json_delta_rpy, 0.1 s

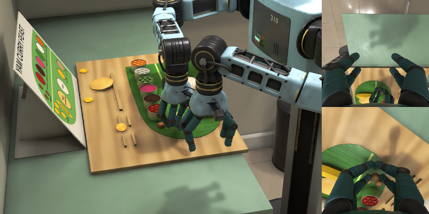R 442 80 49, 0 0 -100, 94 34 0, 0, tips 18 -10 128, 19 6 127, -19 16 131, -19 -17 131. L 449 290 129, 0 0 -100, 99 -17 0, 69, tips 18 43 131, 19 -43 131, -19 -43 131, -19 42 131. Base. Camera 911 1238 843, -29 -81 -51, -93 36 -3

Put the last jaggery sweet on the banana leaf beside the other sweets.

{"right": {"position": {"x": 0.1, "y": 0.0, "z": -6.6}}}
